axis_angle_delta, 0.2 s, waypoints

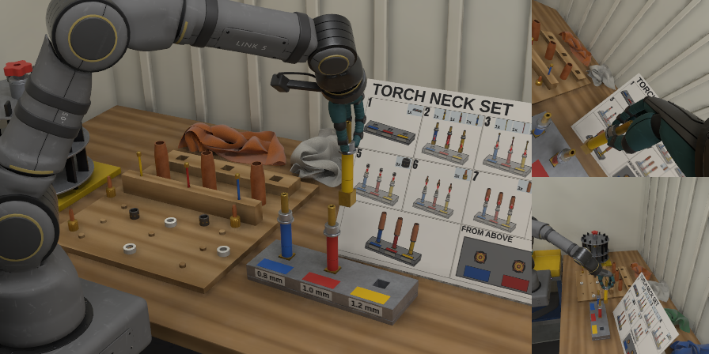R 479 -257 241, 0 0 -100, 99 14 0, 14, tips 11 28 105, 19 55 107, 3 53 105. Base. Camera -610 -789 792, 76 47 -45, 51 -86 -5

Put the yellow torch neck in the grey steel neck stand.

position: -2.4 -5.3 -4.5; rotation: -0.69 -0.07 -0.72 0.2; gripper: 0.0; thumb: 0.1 1.3 -0.4; index: -0.1 -0.6 -0.2; middle: 0.1 -0.6 -0.2
base: 0.0 0.0 0.0
